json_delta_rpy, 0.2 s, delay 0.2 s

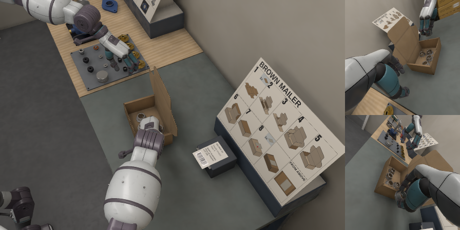R 723 -155 118, 24 4 -97, 32 94 11, 25, tips 21 34 153, 31 80 154, 5 78 154. L 740 205 157, 8 -10 -99, -65 75 -13, 48, tips 21 -23 153, 30 -92 155, 6 -93 155. Base. Camera 488 -785 1201, 26 53 -81, 90 -44 0

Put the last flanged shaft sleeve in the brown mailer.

{"right": {"position": {"x": 7.8, "y": 46.5, "z": 3.8}, "grip": 0.08}}
